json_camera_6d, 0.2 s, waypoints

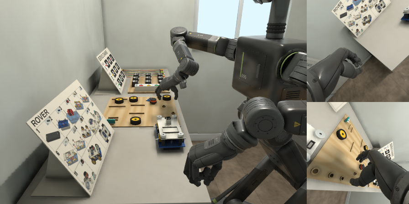R 76 -25 1203, 8 69 72, -98 -7 18, 68, tips 15 6 124, 24 88 125, 7 88 125, -10 40 66, -21 39 60. L 124 197 576, 0 93 38, 97 9 -22, 5, tips 15 -37 124, 24 -56 125, 6 -57 125, -10 -40 66, -22 -39 60. Base. Camera 551, 0 -93 -38
{"right": {"position": [0.076, -0.025, 1.203], "rotation": [-0.173, 0.721, -0.671, -0.982, -0.069, 0.178], "gripper": 0.068, "thumb": [0.015, 0.006, 0.124], "index": [0.024, 0.088, 0.125], "middle": [0.007, 0.088, 0.125], "ring": [-0.010, 0.040, 0.066], "little": [-0.021, 0.039, 0.060]}, "left": {"position": [0.124, 0.197, 0.576], "rotation": [0.234, -0.368, 0.900, 0.972, 0.086, -0.217], "gripper": 0.005, "thumb": [0.015, -0.037, 0.124], "index": [0.024, -0.056, 0.125], "middle": [0.006, -0.057, 0.125], "ring": [-0.010, -0.040, 0.066], "little": [-0.022, -0.039, 0.060]}, "base": [0.000, 0.000, 0.000]}

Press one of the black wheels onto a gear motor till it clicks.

{"right": {"position": [0.081, -0.058, 1.326], "rotation": [-0.309, 0.814, -0.492, -0.926, -0.140, 0.350], "gripper": 0.068, "thumb": [0.015, 0.006, 0.124], "index": [0.024, 0.088, 0.125], "middle": [0.007, 0.089, 0.125], "ring": [-0.010, 0.040, 0.065], "little": [-0.021, 0.039, 0.060]}, "left": {"position": [0.124, 0.197, 0.577], "rotation": [0.233, -0.369, 0.900, 0.972, 0.085, -0.217], "gripper": 0.005, "thumb": [0.015, -0.036, 0.124], "index": [0.024, -0.056, 0.125], "middle": [0.007, -0.056, 0.125], "ring": [-0.010, -0.040, 0.066], "little": [-0.021, -0.039, 0.060]}, "base": [0.000, 0.000, 0.000]}
